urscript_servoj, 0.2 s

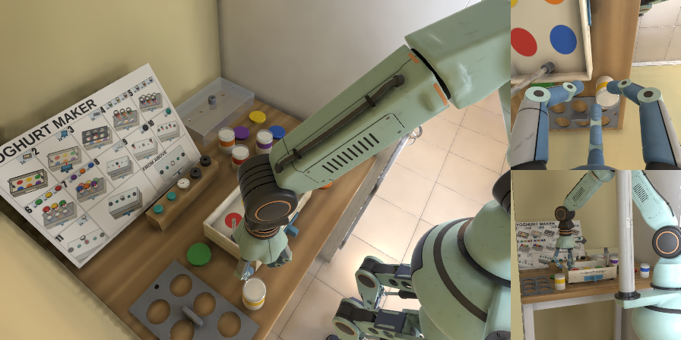R joints -42 25 104 -9 45 -99, 345 325 928, 0 0 -100, -84 54 -1, 37, tips 0 -28 145, 23 13 145, -22 13 145. Torso joints 255. Base. Camera 221 545 1527, 34 -53 -78, -81 -59 4
servoj([-0.7389, 0.4301, 1.8178, -0.1556, 0.7832, -1.7276])
rq_move(188)
set_thumb([0.000, -0.028, 0.145])
set_index([0.023, 0.013, 0.145])
set_middle([-0.022, 0.013, 0.145])
set_torso([0.255])
set_base([0.000, 0.000, 0.0000])

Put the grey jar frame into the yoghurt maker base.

servoj([-0.7805, 0.5385, 1.6204, -0.1488, 0.8754, -1.8929])
rq_move(177)
set_thumb([0.000, -0.030, 0.146])
set_index([0.026, 0.015, 0.147])
set_middle([-0.026, 0.015, 0.147])
